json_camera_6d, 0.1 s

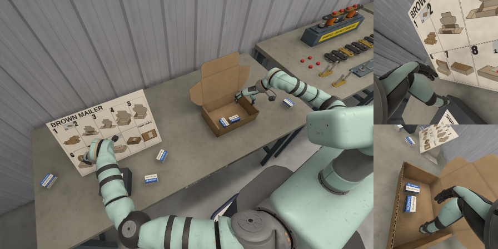R 303 -115 992, 2 56 83, -97 -18 14, 67, tips 13 -1 105, 17 79 105, 4 79 106. L -385 164 819, 2 56 83, 99 12 -10, 55, tips 12 -5 105, 18 -73 105, 3 -73 105. Base. Camera 896, -2 -56 -83
{"right": {"position": [0.303, -0.115, 0.992], "rotation": [-0.225, 0.812, -0.539, -0.974, -0.176, 0.140], "gripper": 0.067, "thumb": [0.013, -0.001, 0.105], "index": [0.017, 0.079, 0.105], "middle": [0.004, 0.079, 0.106]}, "left": {"position": [-0.385, 0.164, 0.819], "rotation": [0.161, -0.820, 0.549, 0.987, 0.125, -0.102], "gripper": 0.055, "thumb": [0.012, -0.005, 0.105], "index": [0.018, -0.073, 0.105], "middle": [0.003, -0.073, 0.105]}, "base": [0.000, 0.000, 0.000]}

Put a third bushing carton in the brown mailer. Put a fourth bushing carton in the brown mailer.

{"right": {"position": [0.302, -0.114, 0.992], "rotation": [-0.225, 0.812, -0.538, -0.974, -0.176, 0.141], "gripper": 0.067, "thumb": [0.013, -0.001, 0.105], "index": [0.017, 0.079, 0.105], "middle": [0.004, 0.079, 0.106]}, "left": {"position": [-0.386, 0.165, 0.819], "rotation": [0.161, -0.820, 0.549, 0.987, 0.124, -0.103], "gripper": 0.055, "thumb": [0.012, -0.005, 0.104], "index": [0.018, -0.073, 0.105], "middle": [0.003, -0.073, 0.105]}, "base": [0.008, 0.045, -0.021]}
